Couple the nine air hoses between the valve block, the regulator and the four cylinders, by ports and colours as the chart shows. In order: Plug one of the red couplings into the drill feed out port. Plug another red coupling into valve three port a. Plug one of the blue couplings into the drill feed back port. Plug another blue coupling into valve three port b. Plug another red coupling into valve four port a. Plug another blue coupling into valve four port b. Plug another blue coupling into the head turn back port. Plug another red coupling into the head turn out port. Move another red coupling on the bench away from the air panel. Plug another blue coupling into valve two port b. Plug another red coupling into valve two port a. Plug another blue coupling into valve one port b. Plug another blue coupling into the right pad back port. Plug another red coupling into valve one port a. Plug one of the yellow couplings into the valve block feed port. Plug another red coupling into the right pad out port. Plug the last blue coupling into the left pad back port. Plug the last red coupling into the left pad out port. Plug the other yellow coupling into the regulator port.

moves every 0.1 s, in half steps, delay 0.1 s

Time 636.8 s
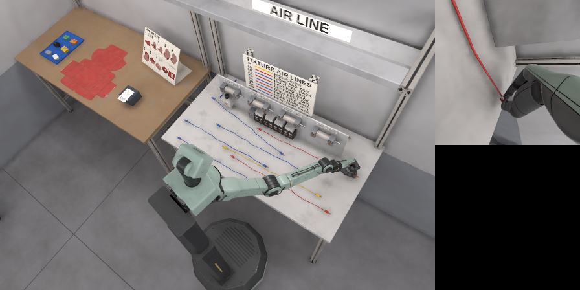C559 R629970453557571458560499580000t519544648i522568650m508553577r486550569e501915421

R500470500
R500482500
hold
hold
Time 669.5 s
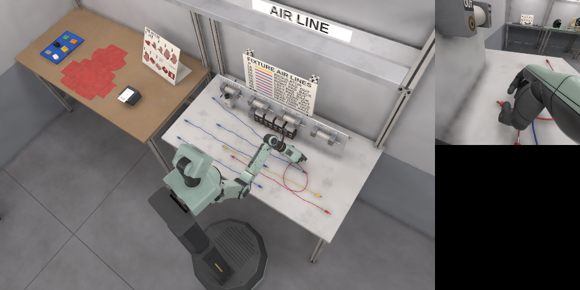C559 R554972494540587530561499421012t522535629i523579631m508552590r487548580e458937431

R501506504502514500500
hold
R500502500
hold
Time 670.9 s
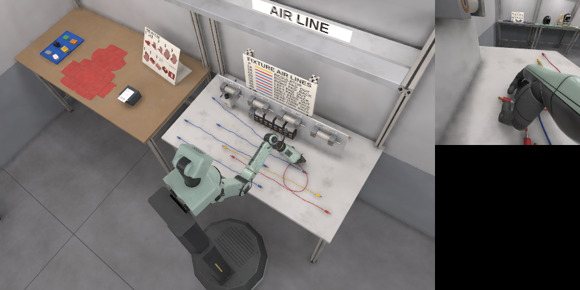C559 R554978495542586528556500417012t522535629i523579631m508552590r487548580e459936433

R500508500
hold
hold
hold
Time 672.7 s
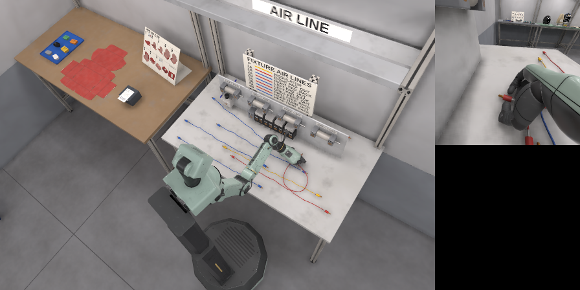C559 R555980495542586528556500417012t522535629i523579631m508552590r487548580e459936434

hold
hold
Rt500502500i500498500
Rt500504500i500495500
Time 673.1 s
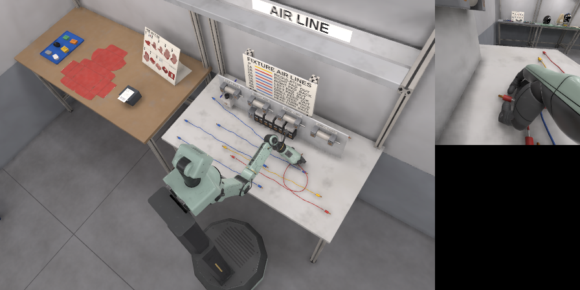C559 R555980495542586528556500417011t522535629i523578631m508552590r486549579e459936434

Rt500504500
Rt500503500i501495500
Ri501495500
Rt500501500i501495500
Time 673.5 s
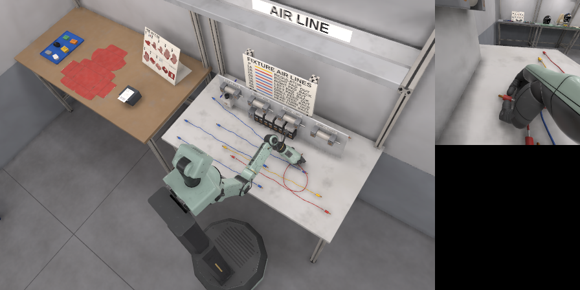C559 R555980495542586528556500417004t522539629i524572631m508552590r486549579e459936434

Rt500502500i500495500
Rt500503500i500495500
Rt500500499i500499499
Rt500503498i501496498m500500497r500500498
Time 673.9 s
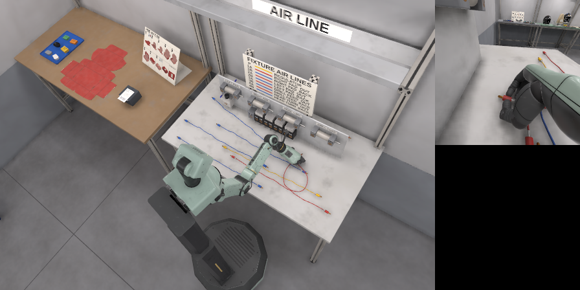C559 R555980495542586528556500417001t522540629i524568631m508552590r487548579e459936434

Rt500505498i501495498m500499496r500500496
hold
Rm500500496r500500496
Rm500500496r500500497
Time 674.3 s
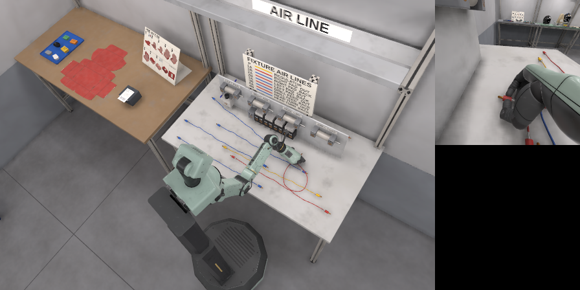C559 R555980495542586528556500417000t522541629i525568631m508552585r486549575e459936434

Rm500500496r500500497
Rm500500496r500501497
hold
Rm500501497r500501497
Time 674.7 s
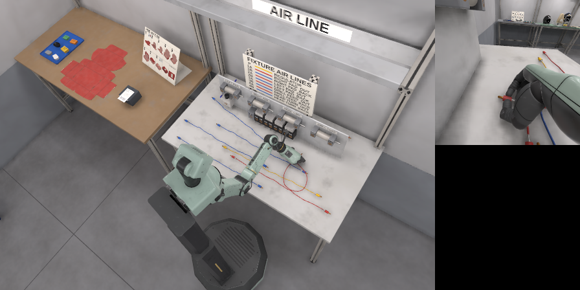C559 R555980495542586528556500417000t522541629i525568631m508552580r486550571e459936433

hold
hold
hold
hold
R498498500
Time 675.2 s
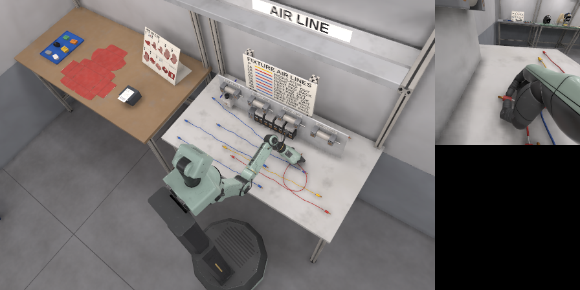C559 R555980495542586528556500417001t522541629i525568631m508553578r486550569e459936433

R498490500
R500484500
R502482500
R502482500
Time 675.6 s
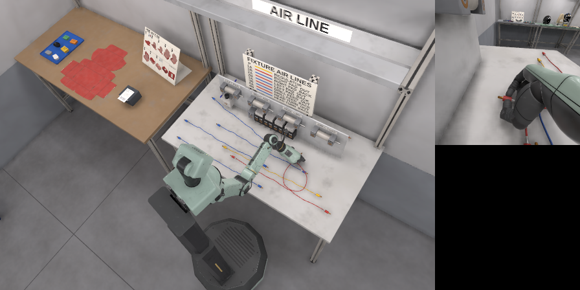C559 R554977495542586528556500417001t522541629i525568631m508553578r486550569e459936433

R500482500
R500490500
hold
hold
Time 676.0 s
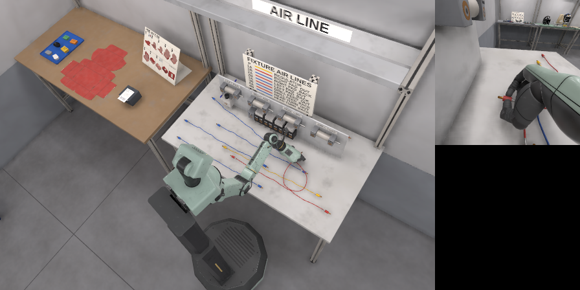C559 R554975495542586528556500417000t522541629i525568631m508553578r486550569e459936434

R500498500t501507497i501493496r500501500
Rt502511495i502490494m500501499
R500498500i502489494r500501499
R500498500m500501498
R500496500r500501498
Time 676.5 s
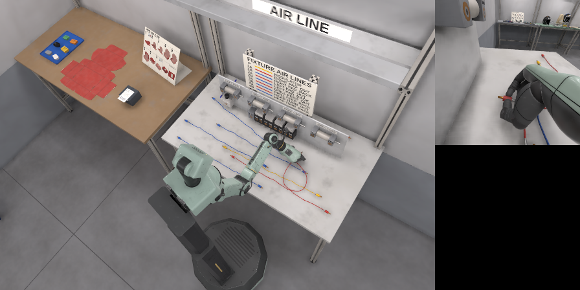C559 R554975495542586528556500417000t522541629i525567631m508554578r486551569e459936434

hold
R500498500
R500498500
hold
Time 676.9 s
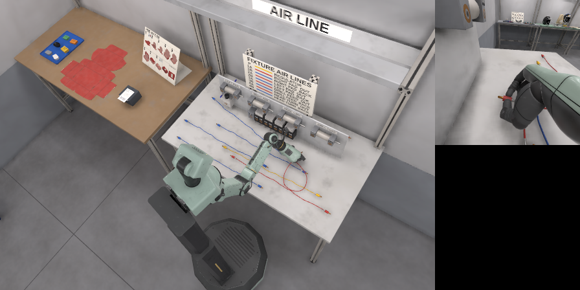C559 R554974495542586528556500417000t522541629i525567631m508554576r486552567e459936434

R500498500
R500496500
hold
R500498500
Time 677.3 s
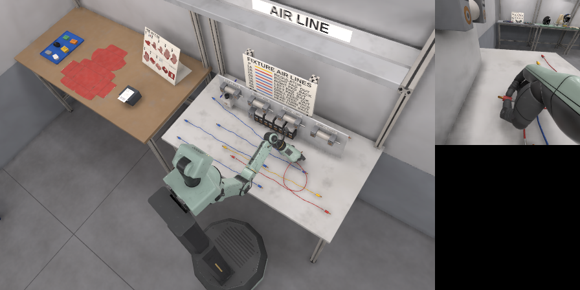C559 R555974495542586528556500417000t522541629i525567631m508554576r486552567e459936434

R500498500
hold
R500498498
hold
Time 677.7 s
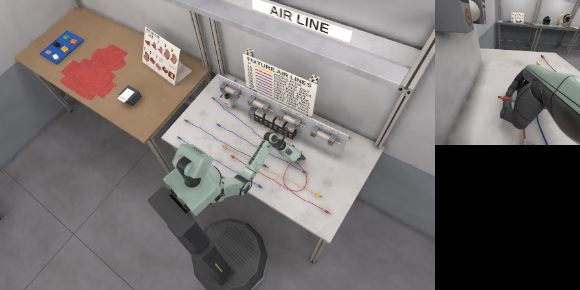C559 R555973495542586528556500417000t522541629i525567631m508554576r486552567e459936434

hold
R500500500
hold
R500498500
R500492500
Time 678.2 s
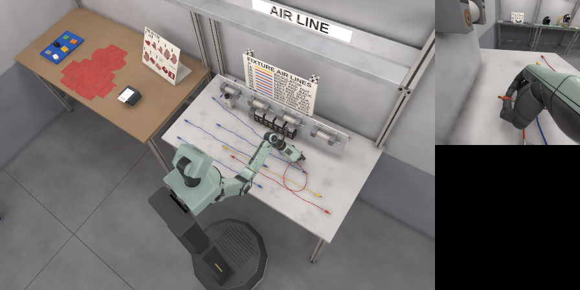C559 R555973495542586528556500417000t522541629i525567631m508554576r486552567e459936434

R500482498500496500500
R497470496500494500500
R497460494502492500500
R499452496502490498500
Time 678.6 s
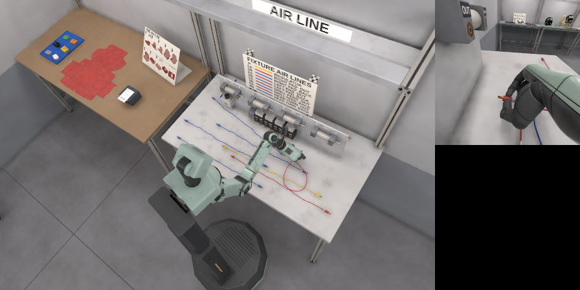C559 R554967495541586530559500419000t522541629i525567631m508554576r486552567e459937432

R499448496502488498500
R502446498502488500500
R505444495500488500500
R513444492500488498500
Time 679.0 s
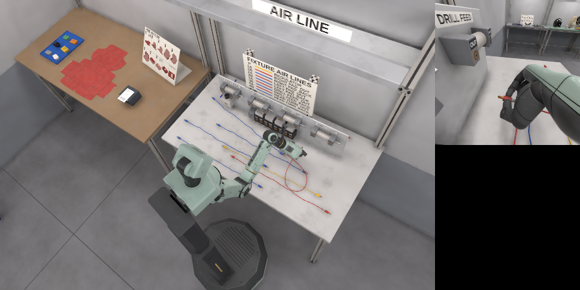C559 R554955494539586535566500425000t522541629i525567631m508554576r486552567e459937431

R519448491502488498500
R522450488502490500500
R524450488502490500500
R525450492502488498500
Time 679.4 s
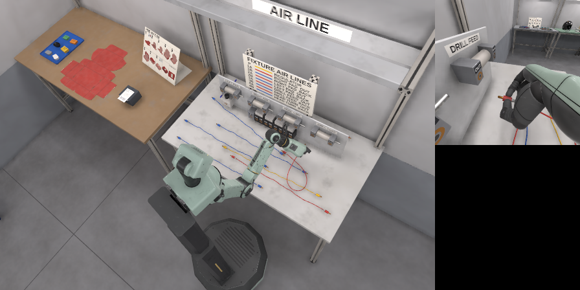C559 R559943491536585539573501431000t522541629i525567631m508554576r486552567e463936431

R522452498502486498500
R522464510
R522476523
R518488523
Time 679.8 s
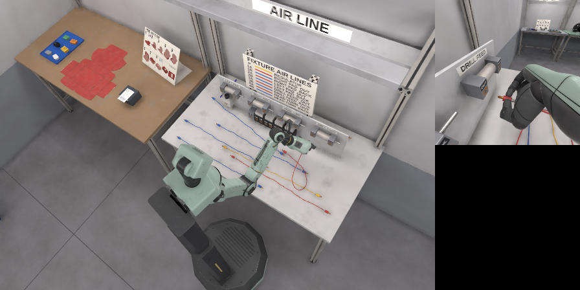C559 R564935494534584541577500436000t522541629i525567631m508554576r486552567e468933433

R511494518
R506496509
hold
hold
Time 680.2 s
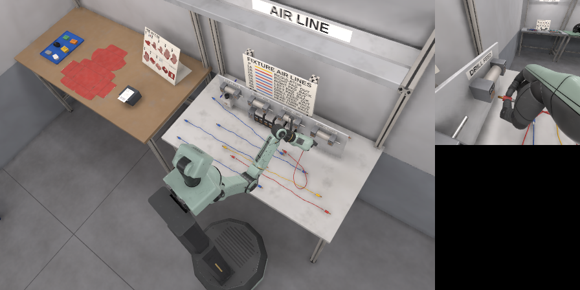C559 R566934496534584541577500436000t522541629i525567631m508554576r486552567e469931435

Rt501510496i502491496m500500499
Rt500506497i501494497
Rt500505498i501495498
hold
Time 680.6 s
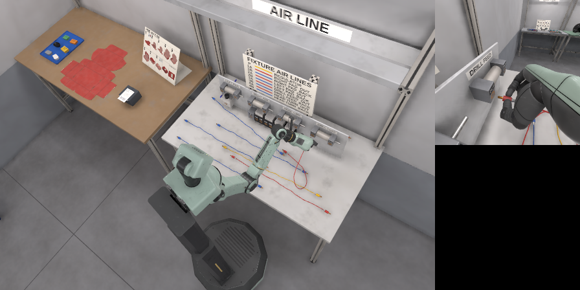C559 R566934496534584541577500436001t521541629i525567631m508554575r486552567e469931435

R500500500500498500500
R502500502502498500500i501495497
R505500503
R505500505502498498500t501506498i501494497
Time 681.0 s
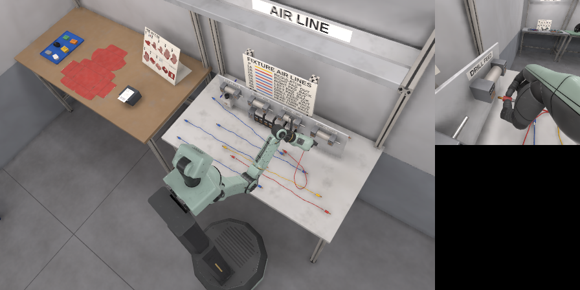C559 R566934496534584542577501436001t521541629i525567631m508554575r486552567e469931435

R505500505502496498500t501506497
R505500505
R505500505504498497500t501507497
R505500503i501494496
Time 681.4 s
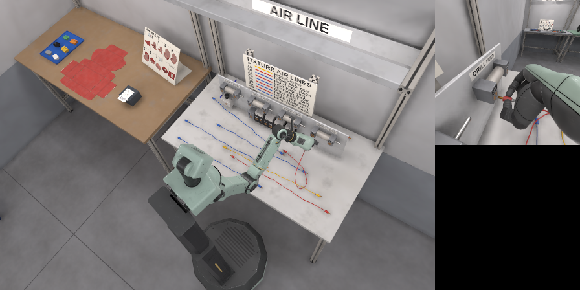C559 R567934498535582545579500438000t521541629i525567631m508554575r486552567e469932435

R502500502i501493496
hold
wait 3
R500500502
R502500502
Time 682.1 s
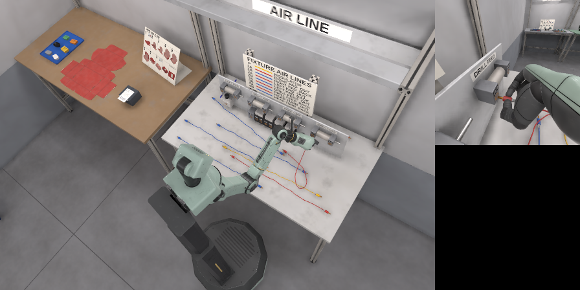C559 R568934498535582545579500438000t521541629i525567631m508554575r486552567e469932435

R503500504
R503500504
hold
R502498502
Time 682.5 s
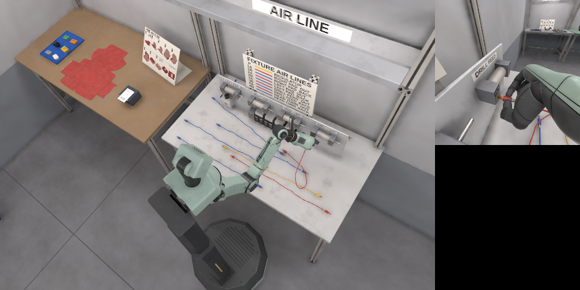C559 R568934499535582545579500438000t521541629i525567631m508554575r486552567e470931435

R502498502
R502500502
R503500504
hold
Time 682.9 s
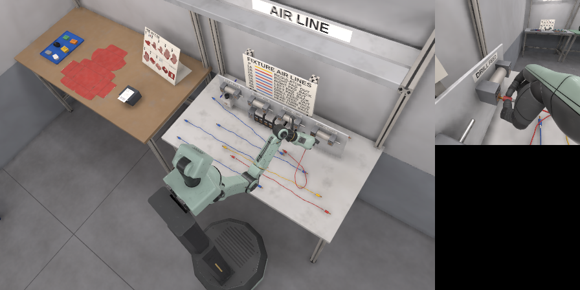C559 R569934499535582545579500438000t521541629i525567631m508554575r486552567e470931436

R501500504t501505498i501495498
Rt501506497i501494497
R501500504t502507497i502493496
R503500506t502508496i502492495
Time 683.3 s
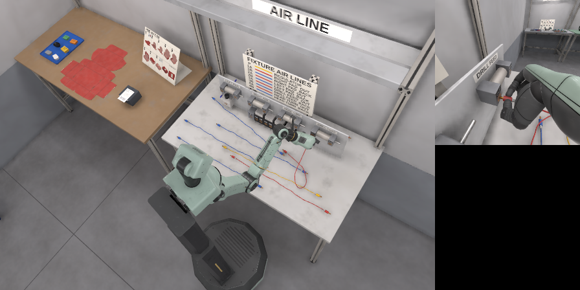C559 R569934500535582545579500438000t521541628i524567631m508554575r486552567e470931436

R503500506t502509496i502491495
R498500500t502511495i501489494
hold
R500502500
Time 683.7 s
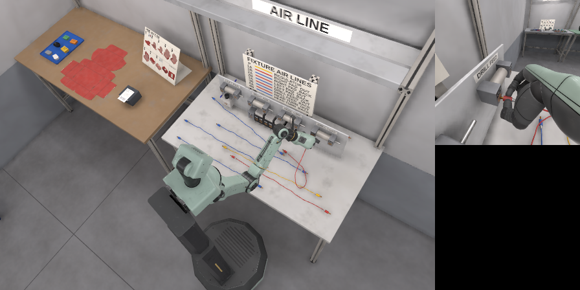C559 R569934500535582545579500438000t522542628i524567631m508554575r486552567e470931436

hold
hold
hold
Rt502509496i502491495
Rt502508497i502492496
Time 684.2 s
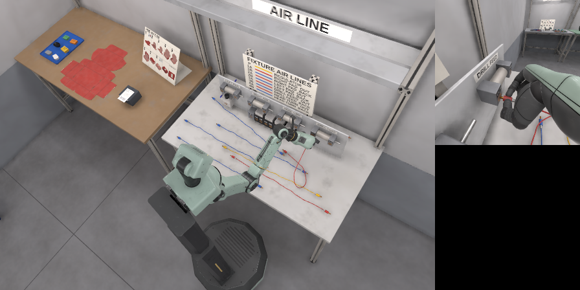C559 R569934500535582545579500438000t522542628i524567631m508554575r486552567e470931436

hold
Ri501492495
R500500502
hold
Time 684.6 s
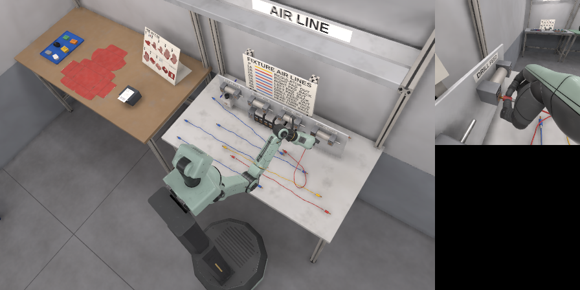C559 R569934500535582545579500438000t522542628i524567631m508554575r486552567e470931436

R503500504t501509496i502491495
Rt501508496
R503500506t502510496i502490494
Rt502512495i502488493
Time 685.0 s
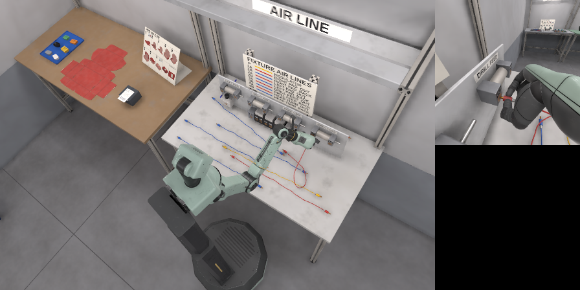C559 R569934500535582545579500438000t521542628i525567631m508554575r486552567e471930436

R505500507t503513494i503487492
Rt503515493i503485491
R506500509t503516492i502483490
Rt504517491i500482488
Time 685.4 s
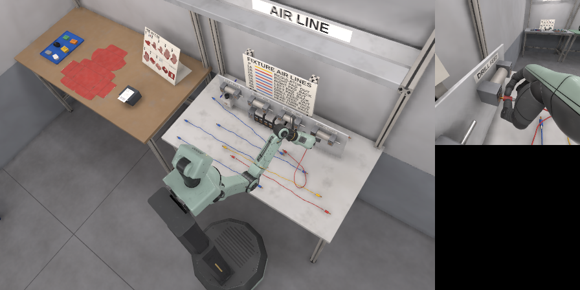C559 R569934500535582545579500438000t520542628i527567631m508554575r486552567e471930436

R504502510
R506502509
R506502509
R508502509
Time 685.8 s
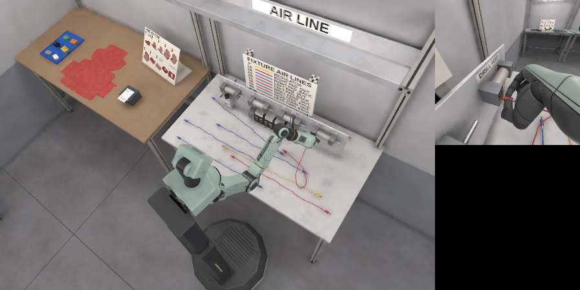C559 R570934501535582545579500438000t520542628i525567631m508554575r486552567e471930437

hold
R508502511
hold
R503502504
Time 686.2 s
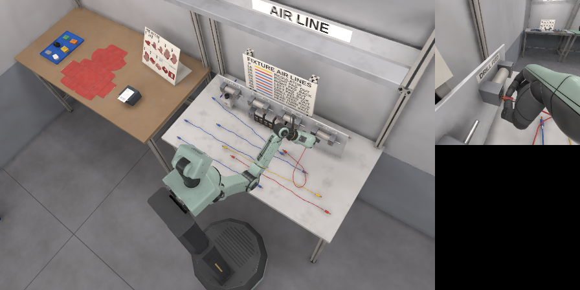C559 R570934501535582545579500438000t520542628i525567631m508554575r486552567e471930437

hold
hold
hold
hold
